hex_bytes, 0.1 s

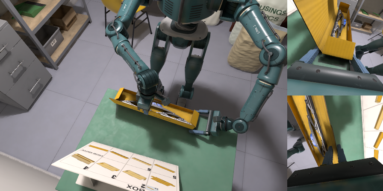R -14 737 341, -4 99 -12, -33 -13 -93, 15. L 218 855 328, -81 50 29, 33 -1 94, 97. Base. Camera 871, -3 87 49, 100 4 0

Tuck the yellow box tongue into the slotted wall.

800800800800800800FFF800800800800800800204800800800
